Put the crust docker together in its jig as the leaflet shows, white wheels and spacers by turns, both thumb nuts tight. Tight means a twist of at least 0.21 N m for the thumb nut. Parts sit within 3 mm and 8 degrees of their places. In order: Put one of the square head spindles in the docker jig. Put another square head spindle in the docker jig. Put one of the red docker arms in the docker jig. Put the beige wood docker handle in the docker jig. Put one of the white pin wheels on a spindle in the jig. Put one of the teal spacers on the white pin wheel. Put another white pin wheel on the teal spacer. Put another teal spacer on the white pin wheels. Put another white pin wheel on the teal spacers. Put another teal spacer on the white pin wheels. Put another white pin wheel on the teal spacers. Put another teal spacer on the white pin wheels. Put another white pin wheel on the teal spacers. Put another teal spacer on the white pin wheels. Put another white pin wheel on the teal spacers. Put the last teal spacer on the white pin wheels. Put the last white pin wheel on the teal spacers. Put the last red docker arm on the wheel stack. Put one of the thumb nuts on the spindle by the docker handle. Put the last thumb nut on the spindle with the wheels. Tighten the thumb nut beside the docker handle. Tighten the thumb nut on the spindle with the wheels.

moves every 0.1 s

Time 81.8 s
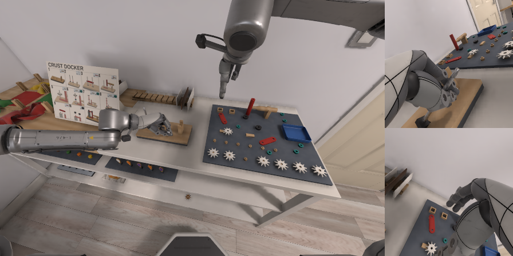C546 R525564363494599509528493596079t511504634i525601635m507597635r489544572e607514318 L471620358544590507427540444000t519448632i527442637m506455631r489454561e362560293 E500546

R486503483507500505500t502511500i501493500m500490500 L499499503498499499500t500493498r500501503
R485504482508500505500t502511500i500490500m500490500 L500500503t502481491i495516493m499505498
R484505481508500505500t502509500i500489500m500495500 L500500502498500499500t502481491r500500499
R483506481508500505500t502509500i500489500m500494500 L500499502498500499500t502482491r500499498
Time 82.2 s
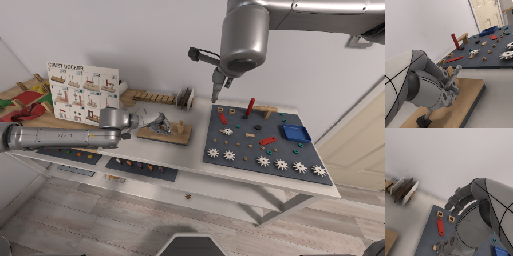C545 R518566357487597521529484594055t513517634i526589635m507586635r489544571e605513319 L471620360545589505428540443000t519448632i528443636m506456631r489454562e363559294 E500546

R484505481508500505500t501508500i500489500m500495500 L499499503498499499500t502481491
R485505483507500505500t501509500i500489500m500492500 L500499503t502481491r500499499
R487504484506500505500t501508500i500489500m500491500 L500499502499499499500t502482491
R489504486506500504500t501509500i500489500m500489500 L500499502498500499500t502482491
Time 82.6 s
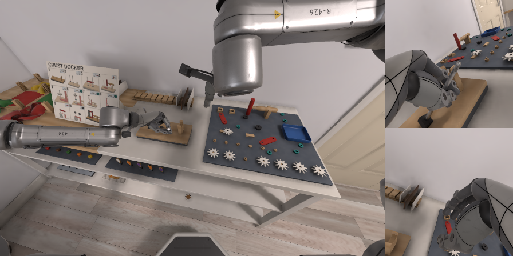C545 R512568350480593531531476592033t515527634i526575635m507577635r489544571e600514322 L471620361547588504430540441000t519448632i528443636m506456631r489453561e363557295 E500546

R490503487506499504500t501508500i500495500m500493500 L499499502498500499500t502482491
R491502489505499503500t501509500i500495500m500495500 L499499502498499499500t502482491
R492502490504500502500t500503500i500495500m500495500 L500499502t502482491
R493502492503500502500t500503500m500495500 L500499502499500499500t502482491
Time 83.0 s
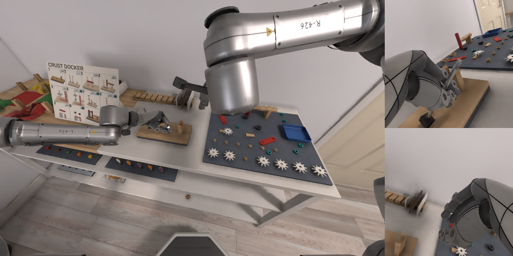C545 R508569346476590537531471590018t516535634i526568635m507569636r489544571e594514325 L470620362548588502430539440000t519448632i528443636m506456631r489453561e364556296 E500546

R495501494502500502500t501503500i500495500m500495500 Lt502482491
R497501495502500501500i500495500m500495500 L500500500t502482491
R498500496t501504500i500495500m500495500 L501499500t502482491
R499500497501500501500t501504500i500495500m500495500 Lt502482491
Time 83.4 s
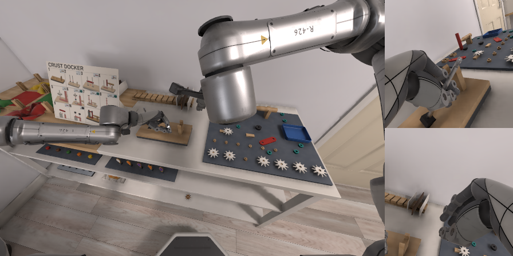C545 R506570345474588539532470590008t517538634i526562636m507563636r489544571e591514326 L470620363549587501430539440000t519448632i528443636m506456631r489453561e364555297 E500546

Ri500495500m500494500 Lt502482491
Rt501504500i500494500m500494500 L501499499499499500500t502482491
Rt501504501i500495500m500494500 Lt502482491
Rt501504500 L501499499500500500500t502482491
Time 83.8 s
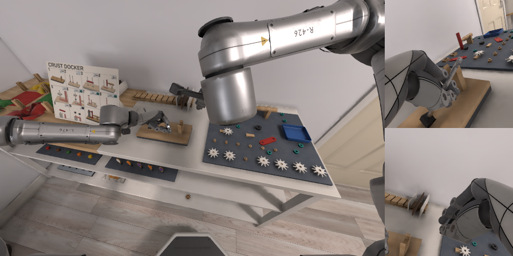C545 R506570345474588539532470590000t517543635i526556636m507556636r489544571e591515326 L470620363549587501431539439000t519448632i528443636m506456631r489453561e364555297 E500546

Rt500502499m500499499 Lt502482491
Rt501505498i499497498m500497498r500500499 Lt502482491
R502499499t501512496i498493497m499494497r500500497 Lt502482491
Rt502517493i497491496m499492496 Lt502482491
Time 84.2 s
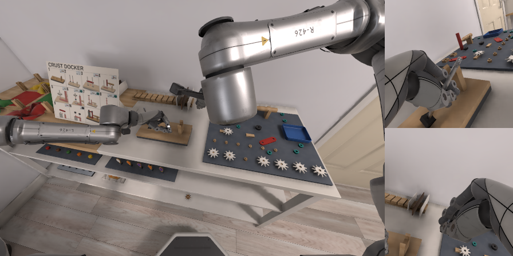C545 R506570345474588539532470590000t518545634i526555635m506553634r489544570e591515326 L470620363549587501431539439000t519448632i528443636m506456631r489453561e365555297 E500546

Rt502517494r500500497 Lt502482491
Rt501515494r500500497 Lt502482491
Rt501515494r500500497 Lt502482491
Rt501514494 Lt502482491
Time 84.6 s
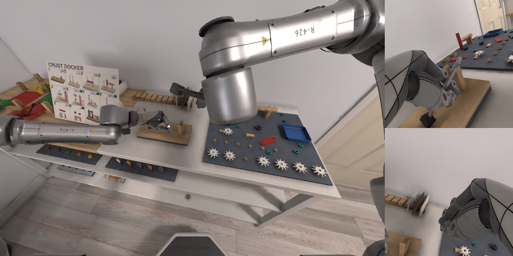C545 R506570345474588539532470590000t518547633i525555635m506552634r489544566e592515326 L470620363549587501431539439000t519448632i528443636m506456631r489453561e364555297 E500546

R500501498t501509497i499495498m500498499r501500500 Lt502482491
R499502498t500502499i500499499m500502500r500500503 Lt502482491
R496504499501500501500t499494501i501507501m501509502r500500506 Lt502482491
R494506499502500502500t499496501i500502500m501505501 Lt502482491
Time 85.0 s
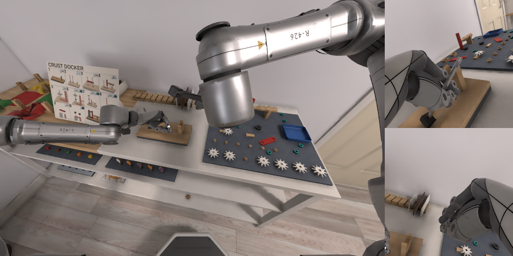C545 R505571345473588540532469590000t518544634i526559636m507557635r489543570e590515327 L470620363549587501431539439000t519448632i528443636m506456631r489453561e364555297 E500546

R492509499503500502500t499494501i500504500m500507501e487499504 Lt502482491
R491511499504500503500t500498500i499501499m500502500e483494503 Lt502482491
R488513499504500503500t499495500i500505500m500505500 Lt502482491
R485516499504500504500t499494500i500507500m500506500e476502507 Lt502482491
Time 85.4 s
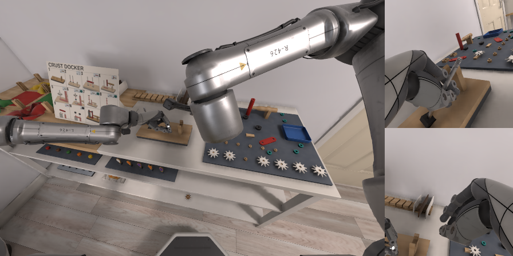C545 R500576345469584544533466588007t517539634i526562635m507562635r489544572e583515329 L470620363549587501431539439000t519448632i528443636m506456631r489453561e365555297 E500546

R483519499505500504500t499494500e468497506 Lt502482491
R481520499506500505500e461493505 Lt502482491
R480522499506500505500i500501500e456494504 Lt502482491
R479523499506500505500e453497503 Lt502482491
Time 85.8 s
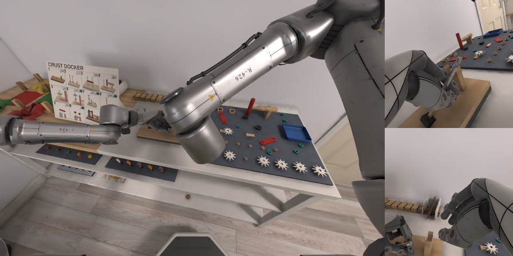C545 R491585346464578551536461585016t516535634i526567635m507566635r489544572e567512331 L470620363549587501431539439000t519448632i528443636m506456631r489453561e365554297 E500546

R480522499506500505500e453502503 Lt502482491
R481520499506500505500e456506502 Lt502482491
R484518500506500504500e461506500 Lt502482491
R487517502505500504500e466505497 Lt502482491
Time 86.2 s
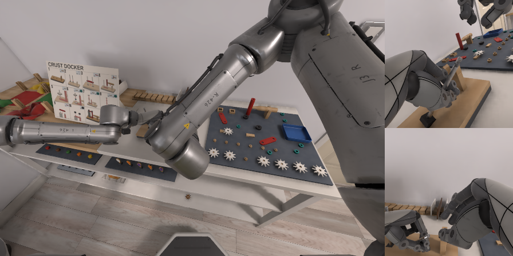C545 R483593346458571557538457582016t516535634i526567635m507567635r489544572e549514331 L470620363549587501431539439000t519448632i528443636m506456631r489453561e365555297 E500546

R489514504e471500496 Lt502482491
R490512505e475498495 Lt502482491
R492510505e481498496 Lt502482491
R494509505e486500496 Lt502482491
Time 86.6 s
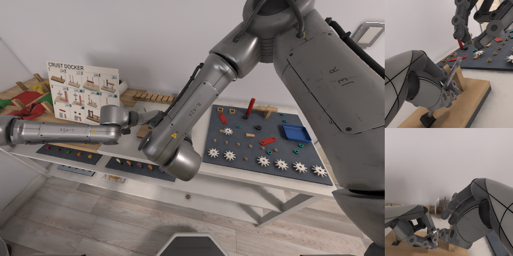C545 R479599349457569558539456581016t516535634i526567635m507567635r489544572e538514329 L470620363549587501431539439000t519448632i528443636m506456631r489453561e365555297 E500546

R496507505e489500497 Lt502482491
R497506504e490499497 Lt502482491
R498503503e491497496 Lt502482491
R500502501e492496496 Lt502482491
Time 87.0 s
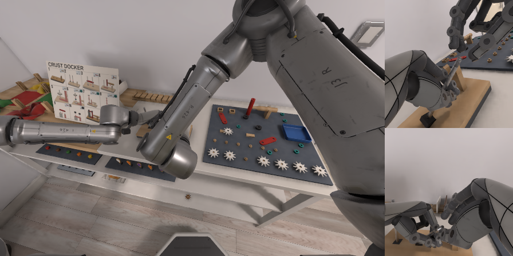C545 R477601351457569558539456581016t516535634i526567635m507567635r489544572e533513328 L470620363549587501431539439000t519448632i528443636m506456631r489453561e365555297 E500546

Lt502482491
R501499499 Lt502482491
Lt502482491
Lt502482491
Lt502482491
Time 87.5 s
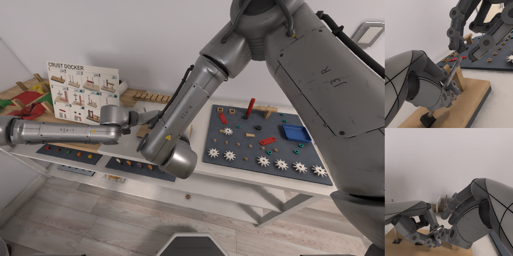C545 R477602351457569558539456581016t516535634i526567635m507567635r489544572e532512327 L470620363549587501431539439000t519448632i528443636m506456631r489453561e365555297 E500546

R500500500 Lt502482491
Lt502482491
R499502502 Lt502482491
R498503503 Lt502482491
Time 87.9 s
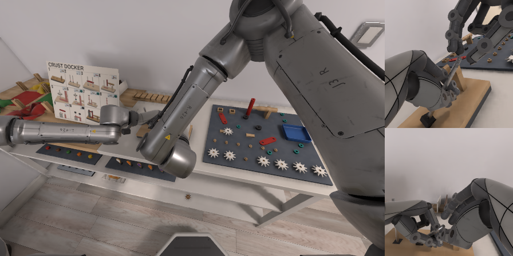C545 R476602352457569558539456581016t516535634i526567635m507567635r489544572e532513327 L470620363549587501431539439000t519448632i528443636m506456631r489453561e365555297 E500546

R497504504 Lt502482491
R497506504 Lt502482491
R497506505 Lt502482491
R497505504 Lt502482491
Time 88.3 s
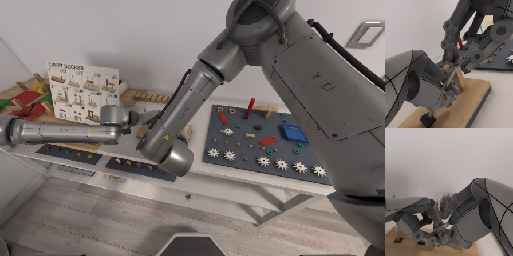C545 R475605354457569558539456581016t516535634i526567635m507567635r489544572e531515328 L470620363549587501431539439000t519448632i528443636m506456631r489453561e365555297 E500546

R497504503 Lt502482491
R498503502 Lt502482491
R499502502 Lt502482491
Lt502482491
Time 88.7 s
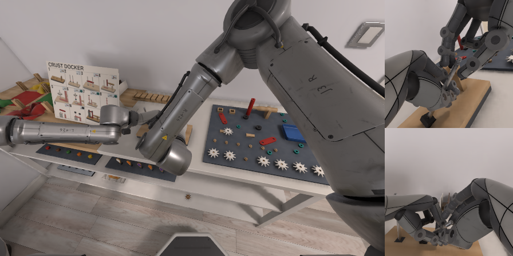C545 R474607356457569558539456581016t516535634i526567635m507567635r489544572e530517328 L470620363549587501431539439000t519448632i528443636m506456631r489453561e365555297 E500546

Lt502482491
R501500499 Lt502482491
Lt502482491
Lt502482491
Rt500502500i500499500m500498500 Lt502482491
Rt501505500i500495500m500495500 Lt502482491
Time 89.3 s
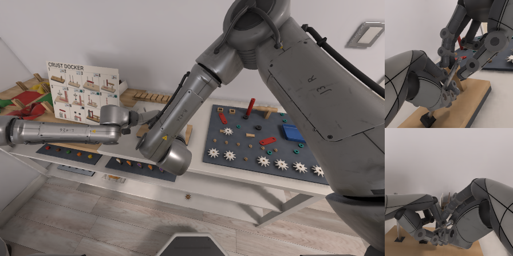C545 R474607356457569558539456581015t516535634i526566635m507566635r489544572e530517328 L470620363549587501431539439000t519448632i528443636m506456631r489453561e365555297 E500546

Lt502482491
Rt501504500i500495500m500495500 Lt502482491
Rt501504500i500495500m500495500 Lt502482491
Rt501504500i500495500m500495500 Lt502482491
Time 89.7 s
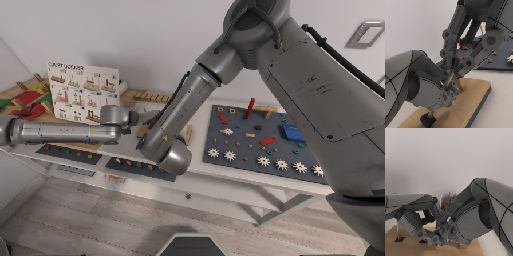C545 R474607356457569558539456581003t517541634i526560636m507559636r489544572e530517328 L470620363549587501431539439000t519448632i528443636m506456631r489453561e365555297 E500546

Rt501504500i500495500m500495500 Lt502482491
Rt500501499i499499499m500499499 Lt502482491
Rt500503499i499499499m500499499r500500498 Lt502482491
Rr500500497 Lt502482491
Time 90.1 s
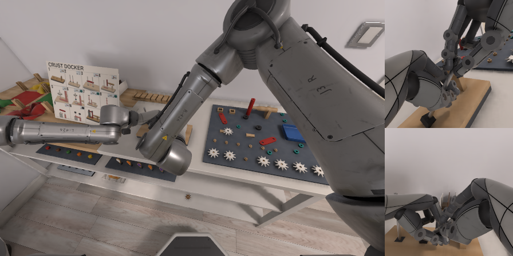C545 R474607356457569558539456581000t517542634i525558635m507557635r489544571e530517328 L470620363549587501431539439000t519448632i528443636m506456631r489453561e365555297 E500546

Rt500505499i500497500m500497499r500500497 Lt502482491
Rr500500497 Lt502482491
Rr500500497 Lt502482491
Rr500501497 Lt502482491
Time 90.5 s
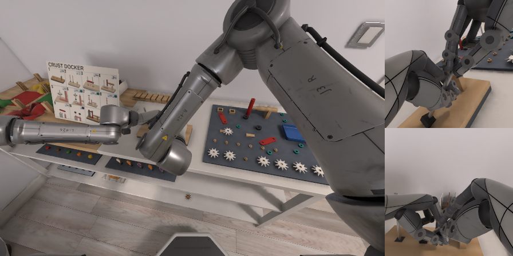C545 R474607356457569558539456581000t517543634i526557636m507556635r489544567e530517328 L470620363549587501431539439000t519448632i528443636m506456631r489453561e365555297 E500546

Ri499498499 Lt502482491
Lt502482491
Lt502482491
Lt501482491i494515494
Lt500492496i496508497m500497501r500501502
Lt497510500i500494500m501482504r500501506
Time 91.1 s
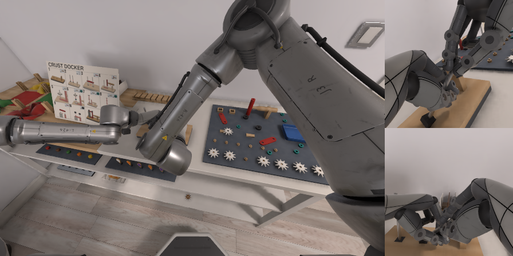C545 R474607356457569558539456581000t517543634i526557636m507556635r489545565e530517328 L470620363549587501431539439000t519448632i526441637m506456631r489454562e365555297 E500546

Lt496522502i499491498m502476504r500504508
Lt496524503i501486500m502477505r500503508
Li499488500m500484503r500501505
Lm499491501
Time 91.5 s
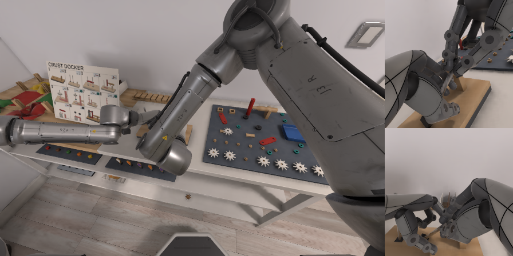C545 R474607356457569558539456581000t517543634i526557636m507556635r489545565e530517328 L470620363549587501431539439026t515471635i526428636m507431635r489457571e365555297 E500546

hold
hold
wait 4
L500498498
L499495499
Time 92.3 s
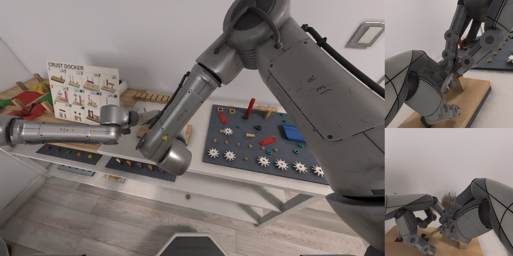C545 R474607356457569558539456581000t517543634i526557636m507556635r489545565e530517328 L470620363549587501431539439030t515472635i526426636m507427635r489456571e365555297 E500546

L497492499
L495489499
L493486499
L491482500
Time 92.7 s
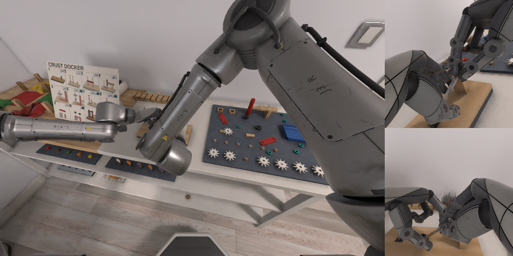C545 R474607356457569558539456581000t517543634i526557636m507556635r489545565e530517328 L468616363549587501431539439030t515472635i526426636m507427635r489456571e364549296 E500546

L489478500
L486476500
L483473497500499502500
L480472494499498504500
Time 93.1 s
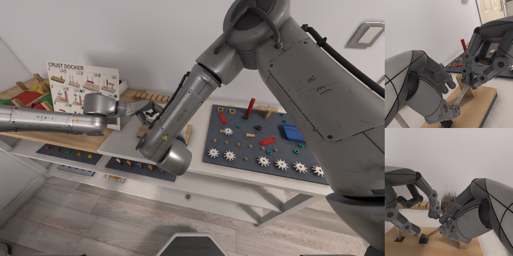C546 R474607356457569558539456581000t517543634i526557635m507556635r489545565e530517328 L461607363548588502431539439030t515472635i526426636m507427635r489456571e363536292 E500546

L478472489499497506500
L475473486499496509500
L474474484498496511500
L474475485498496511500
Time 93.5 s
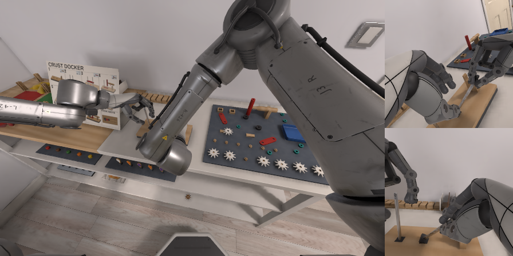C545 R474607356457569558539456581000t517543634i526557636m507556635r489545565e530517328 L451596358538592503431530435030t515472635i526426636m507426635r489456571e364517282 E500546

R501499499 L477479488498496510500e506466479
L481483489498497508500e499486481
L481487490498497508500
L476488490498497508500
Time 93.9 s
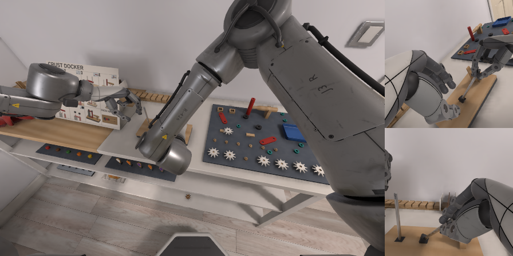C545 R474606356457569558539456581000t517543634i526557636m507556635r489545565e531516328 L441588353527596503432522430030t515472635i526426636m507426635r489456571e363507272 E500546

L470487489498496509500
L464491490498496509500
L461494492498497508500
L463496494498497507500e489513482
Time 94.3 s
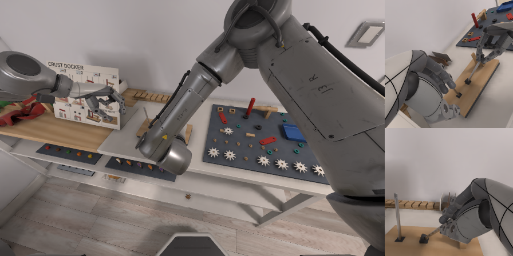C545 R474606356457569558539456581000t517543634i526557636m507556635r489545565e531516328 L426584349516599503434513426030t515472635i526426636m507426635r489456571e359510261 E500546

L465497496498497507500e490515484
L467499496498498507500
L471499496499498506500
L474498496499498505500e494511490
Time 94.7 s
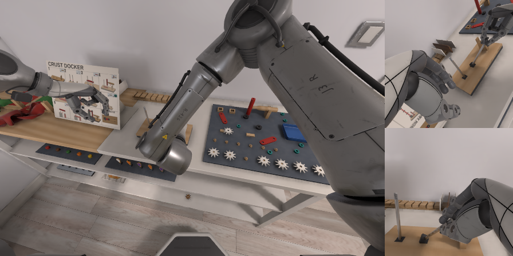C545 R474606356457569558539456581000t517543634i526557636m507556635r489545565e531516328 L412584347508600501436506423030t515472635i526426636m507426635r489456571e355515254 E500546

L476499497499498505500
L479500497499498504500
L483498497500499503500
L487498497500499503500
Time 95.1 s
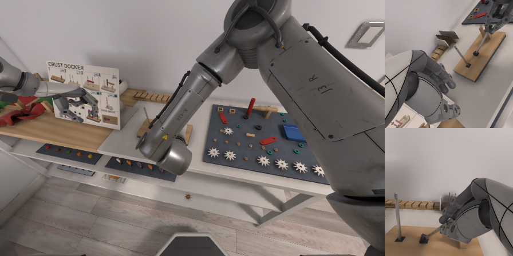C545 R474606356457569558539456581000t517543634i526557636m507556635r489545565e531517328 L403584346503600501438503422030t515472635i526426636m507426635r489456571e353519250 E500546

L490498498
L493499498499500502500e499504500
L495499498
L498499499500499501500
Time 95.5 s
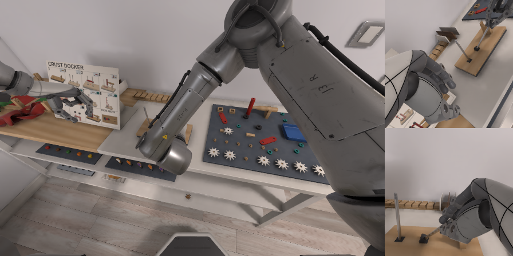C545 R474606356457569558539456581000t517543634i526557636m507556635r489545565e531516328 L399584346501600500438500422030t515472635i526426636m507426635r489456571e353520248 E500546

hold
hold
hold
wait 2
L502499498
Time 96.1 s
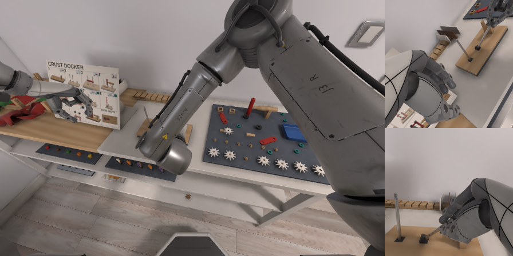C545 R474606356457569558539456581000t517543634i526557636m507556635r489545565e531516328 L399584346501600500439501421030t515472635i526426636m507426635r489456571e353520248 E500546

hold
hold
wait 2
R501498500499500499500
R500496501497500498500
